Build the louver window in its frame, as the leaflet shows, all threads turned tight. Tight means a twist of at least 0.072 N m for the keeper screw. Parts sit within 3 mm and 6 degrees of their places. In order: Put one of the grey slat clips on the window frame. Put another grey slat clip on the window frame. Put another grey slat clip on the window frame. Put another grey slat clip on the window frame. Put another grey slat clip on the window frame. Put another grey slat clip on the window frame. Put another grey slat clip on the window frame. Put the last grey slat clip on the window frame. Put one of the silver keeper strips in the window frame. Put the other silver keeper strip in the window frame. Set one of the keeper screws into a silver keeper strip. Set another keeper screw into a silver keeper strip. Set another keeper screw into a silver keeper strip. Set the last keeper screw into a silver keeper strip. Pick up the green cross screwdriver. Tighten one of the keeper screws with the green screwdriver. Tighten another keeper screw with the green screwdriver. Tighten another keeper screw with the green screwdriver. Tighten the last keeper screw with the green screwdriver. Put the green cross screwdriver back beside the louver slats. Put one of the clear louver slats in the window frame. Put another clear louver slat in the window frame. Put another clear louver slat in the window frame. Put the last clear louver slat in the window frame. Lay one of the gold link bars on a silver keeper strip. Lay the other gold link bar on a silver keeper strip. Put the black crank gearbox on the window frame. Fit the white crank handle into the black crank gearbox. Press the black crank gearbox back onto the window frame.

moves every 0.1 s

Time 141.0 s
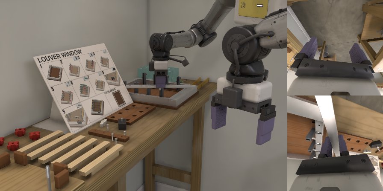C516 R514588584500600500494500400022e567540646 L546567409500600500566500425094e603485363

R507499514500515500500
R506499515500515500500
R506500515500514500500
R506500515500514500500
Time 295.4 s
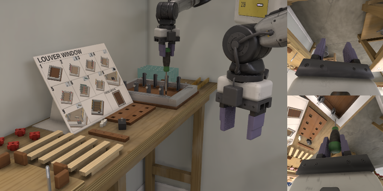C516 R520558596500600500588500547029e563495664 L546567410500600499566500425052e603485363

R501499500500483500500
hold
hold
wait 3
R499500500
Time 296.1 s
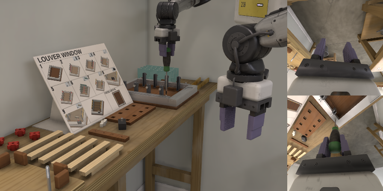C516 R520558596500600500584500554029e563495664 L546567410500600499566500425052e603485363

hold
hold
R499500500
hold
hold
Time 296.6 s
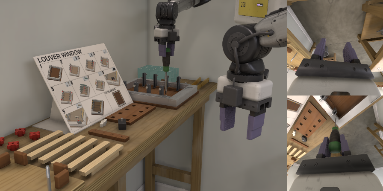C516 R520558596500600500584500554029e563495664 L546567410500600499566500425052e603485363

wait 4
R500501500
R500502500
R500502499
R500502499
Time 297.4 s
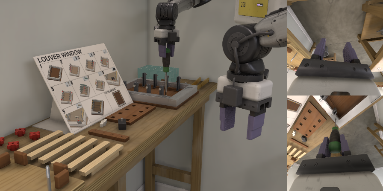C516 R520559596500600500584500554029e563496664 L546567410500600499566500425052e603485363

R500502500
R500502500
R500502500
R500502500
hold
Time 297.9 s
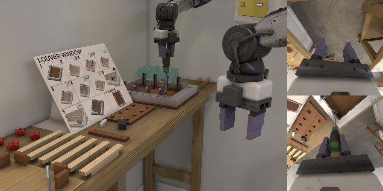C516 R520559596500600500584500554029e563496664 L546567410500600499566500425052e603485363

hold
hold
hold
hold
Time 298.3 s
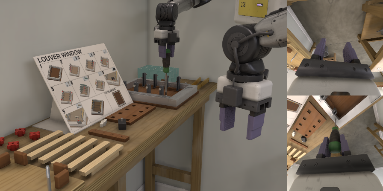C516 R520559596500600500584500554029e563496664 L546567410500600499566500425052e603485363

R500503500
hold
R501503501499506501500
R501503501499517501500
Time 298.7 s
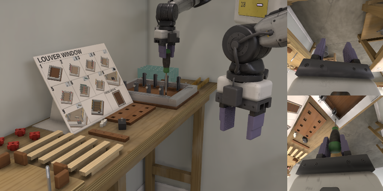C516 R520559597499600500588501548029e563495664 L546567410500600499566500425052e603485363

R500503500500524500500
R500503498501527500500
R500503500500528500500
R500503500500527500500
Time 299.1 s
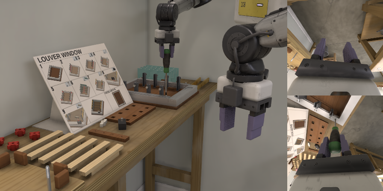C516 R520559597500600500599500511029e563496664 L546567410500600499566500425052e603485363

R500503500500527500500
R500503500500528500500
R500503500500528500500
R500503500500528500500
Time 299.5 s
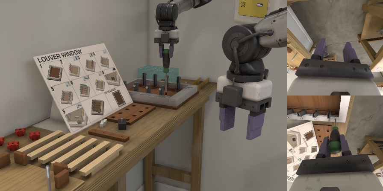C516 R520559597500600500597500476029e563496664 L546567410500600499566500425052e603485363

R502503500500527501500
R502503500500527501500
R500503500500528500500
R499503500500528499500
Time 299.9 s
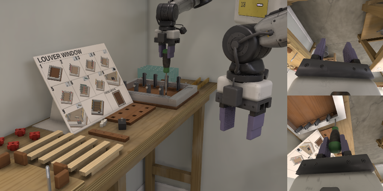C516 R520559597500600500577500436029e563496664 L546567410500600499566500425052e603485363

R501503500500527500500
R500503500500527500500
R501503500500528500500
R501503500500528500500
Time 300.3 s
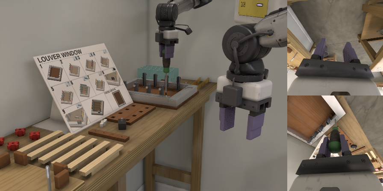C516 R520559597500600500551500414029e563497664 L546567410500600499566500425052e603485363

R501503500500528500500
R501503500500527500500
R501503500500527500500
R501503500500528500500
